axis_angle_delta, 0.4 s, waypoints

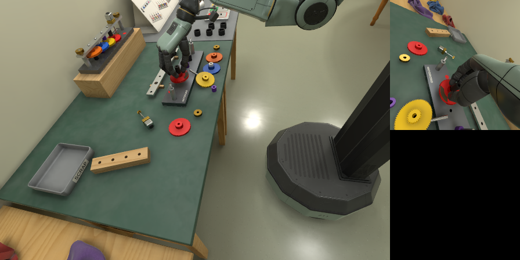R 694 90 891, 3 4 -100, 72 69 5, 15, tips 19 39 149, 30 73 150, 8 72 150, -14 51 68. Base. Camera 450 665 1310, 24 -58 -78, -97 -20 -15

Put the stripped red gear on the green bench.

position: 0.0 0.0 1.0; gripper: 0.0; thumb: 0.1 0.9 -0.2; index: -0.1 -0.4 -0.1; middle: 0.0 -0.3 -0.1; ring: 0.0 -0.1 0.1
base: 0.0 0.0 0.0
